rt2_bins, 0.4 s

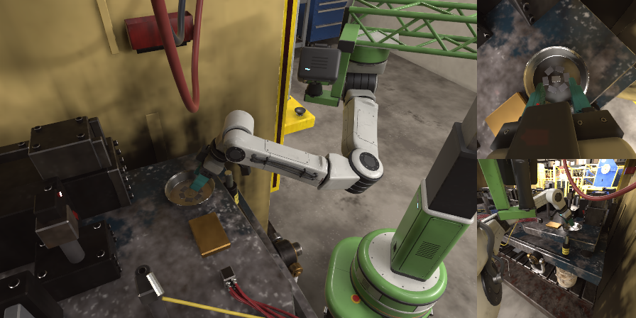R 704 464 215, 53 15 -83, 26 -97 -1, 49. Camera 348 1029 859, 28 -70 -65, -93 -36 -1

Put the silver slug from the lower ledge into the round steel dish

0 131 79 134 139 89 166 120
